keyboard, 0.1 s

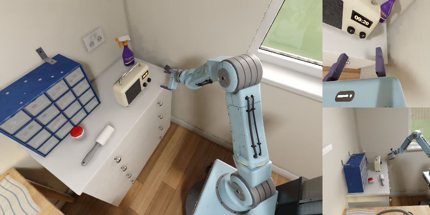R 16 625 699, -70 34 63, 26 -70 67, 72. Base. Camera 1607, -1 81 59, 100 2 0

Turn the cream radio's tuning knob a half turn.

> a2 f7 s2 k2 e2 j1
